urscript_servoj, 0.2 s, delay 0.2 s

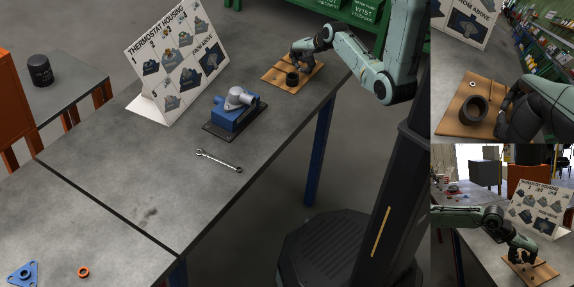R joints 21 -13 103 9 -54 -16, 472 -101 25, 0 0 -100, 99 -14 0, 1, tips 23 41 129, 25 68 130, 8 53 78, -13 51 69. Torso joints 844. Camera -530 1148 1276, 53 -44 -72, -65 -76 -1
servoj([0.3670, -0.2243, 1.7945, 0.1649, -0.9467, -0.2797])
rq_move(253)
set_thumb([0.023, 0.041, 0.129])
set_index([0.025, 0.068, 0.130])
set_middle([0.008, 0.053, 0.078])
set_ring([-0.013, 0.051, 0.069])
set_torso([0.844])

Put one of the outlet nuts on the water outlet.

servoj([0.3840, -0.2246, 1.9987, 0.1814, -1.1537, -0.2877])
rq_move(255)
set_thumb([0.023, 0.044, 0.127])
set_index([0.025, 0.064, 0.130])
set_middle([0.008, 0.053, 0.079])
